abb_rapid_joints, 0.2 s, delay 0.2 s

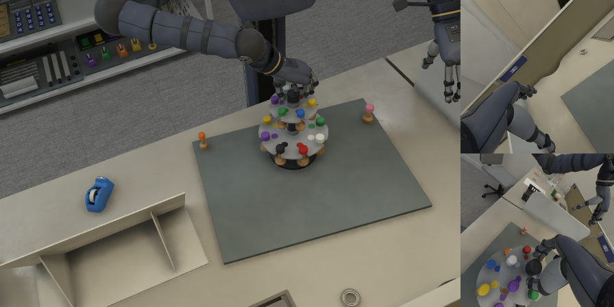R joints 105 42 -108 110 120 -46 -36, 447 -55 241, -2 2 -100, -1 100 2, 41, tips 15 18 124, 24 74 125, 6 75 125, -10 40 65, -22 39 60. L joints 62 46 -39 109 51 -97 41, 570 249 303, 0 0 -100, -100 0 0, 96, tips 15 12 123, 21 -106 124, 4 -106 125, -13 -107 122, -28 -104 102. Torso joints 680. Camera 1249 -313 1045, -63 6 -77, 21 97 -10
T_ROB_R: MoveAbsJ [104.5,42.2,-107.5,109.9,120.1,-46.3,-35.9], vmax, fine, tool0;
T_ROB_R: g_MoveTo 41.2;
T_ROB_R: Set_thumb [14.8,18.4,124.2];
T_ROB_R: Set_index [23.5,74.3,125.5];
T_ROB_R: Set_middle [6.2,74.8,125.2];
T_ROB_R: Set_ring [-10.1,39.8,65.5];
T_ROB_R: Set_little [-21.6,38.7,59.7];
T_ROB_L: MoveAbsJ [61.6,46.5,-39.2,109.3,51.2,-96.8,40.9], vmax, fine, tool0;
T_ROB_L: g_MoveTo 96.0;
T_ROB_L: Set_thumb [15.0,12.0,123.1];
T_ROB_L: Set_index [21.1,-105.7,124.2];
T_ROB_L: Set_middle [4.0,-106.2,125.3];
T_ROB_L: Set_ring [-12.5,-106.9,121.5];
T_ROB_L: Set_little [-28.1,-104.4,102.2];
Set_torso [680.2];

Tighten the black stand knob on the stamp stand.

T_ROB_R: MoveAbsJ [94.9,30.0,-96.4,90.2,132.5,-80.1,-82.5], vmax, fine, tool0;
T_ROB_R: g_MoveTo 41.5;
T_ROB_R: Set_thumb [15.5,18.3,124.2];
T_ROB_R: Set_index [23.5,74.2,125.4];
T_ROB_R: Set_ring [-10.1,39.9,64.8];
T_ROB_R: Set_little [-21.3,38.7,59.7];
T_ROB_L: MoveAbsJ [61.5,46.6,-39.1,109.3,51.3,-96.8,40.9], vmax, fine, tool0;
